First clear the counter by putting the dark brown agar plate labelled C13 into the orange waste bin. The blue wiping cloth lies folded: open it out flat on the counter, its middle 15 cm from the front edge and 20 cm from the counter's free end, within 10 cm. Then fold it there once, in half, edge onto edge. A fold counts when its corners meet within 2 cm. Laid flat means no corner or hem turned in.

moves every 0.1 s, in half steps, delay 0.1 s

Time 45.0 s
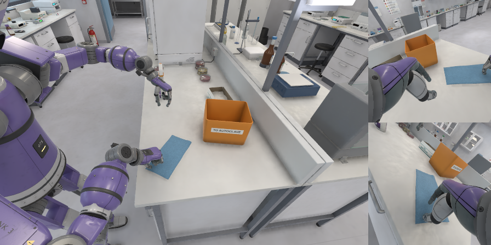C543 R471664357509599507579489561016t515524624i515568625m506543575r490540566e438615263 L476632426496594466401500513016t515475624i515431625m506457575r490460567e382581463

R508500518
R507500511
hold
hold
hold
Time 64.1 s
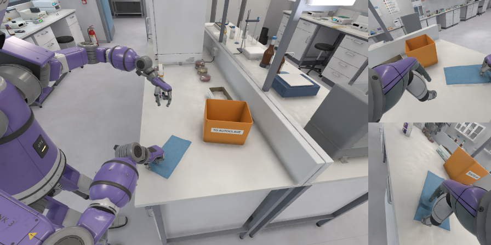C543 R470665357501600501561499579029t515516625i515578626m506544574r490540566e444607263 L476632426496594466401500513016t515475624i515431625m506457575r490460567e382581463

hold
Rt500501500i500499500
R501500503t500506500i500493500
R502500505t500512500i500488500
R504500506t500512500i500487500
R504500506t500511500i500494500
R504500506t500504500i500494500
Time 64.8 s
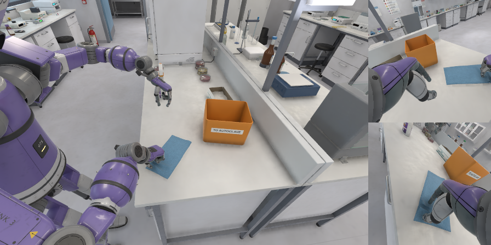C543 R470666358501600501561499579012t515527625i515566626m506544574r490540566e444608264 L476632426496594466401500513016t515475624i515431625m506457575r490460567e382581463

R504500506t500504500
R505500504t501509497i502487497m500500499r500500499
R505500504t502519493i504479492m500500497r500500497
R502500505t501517494i503482493
R502500505t500506498i501494498m500500497r500500497
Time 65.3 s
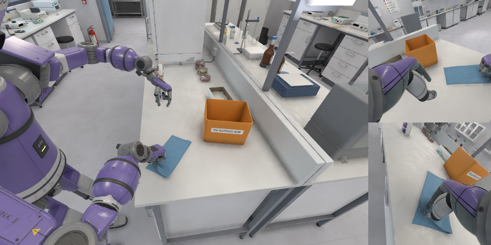C543 R472666359501600501561499579000t516539622i517553623m506544573r490540565e445608266 L476632426496594466401500513016t515475624i515431625m506457575r490460567e382581463

R504500506t500503499i500497499m500500497r500500497
R504498506t500501500i500499500m500500497r500500497
Rt500499501i500501501m500500497r500500497
Rt500498501i500502501m500500497r500501498
hold
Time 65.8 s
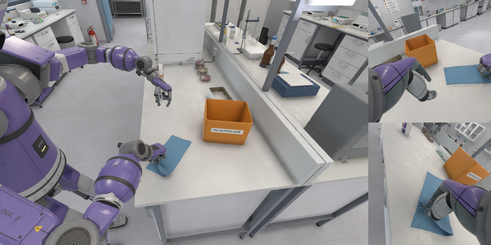C543 R472665360501600501561499579000t516538623i517554624m507544568r490540560e445607267 L476632426496594466401500513016t515475624i515431625m506457575r490460567e382581463

Rt499498501i499502501m499500500r500501501
Rt499500500i499500500m500500502r500500502
Rt500505499i500496499
Rt501509497i502491497m500500499r500501499
Rm500500497r500500497
Rt501507498
Rm500500497r500501497
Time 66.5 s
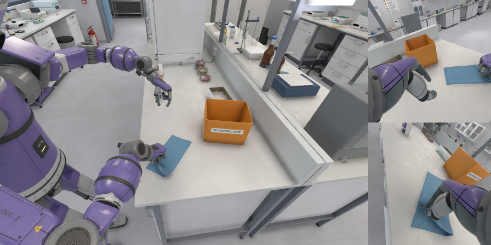C543 R472665360501600501561499579000t516539623i517552624m506544567r490541559e445607267 L476632426496594466401500513016t515475624i515431625m506457575r490460567e382581463

Rm500500497r500501498
Ri500493498
R500496500m500501498r500501499
R500490500t501508497
R501484498i501492497
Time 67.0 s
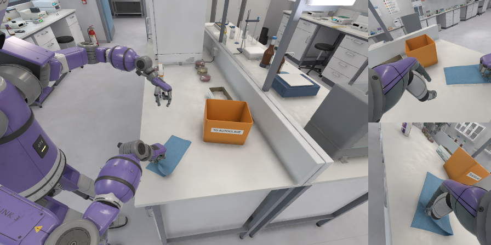C543 R472665360501600501561499579000t515539623i517552624m506544563r490543556e445607266 L476632426496594466401500513016t515475624i515431625m506457575r490460567e382581463

R499482497
R497480497
R498480495
Rt501508498
hold
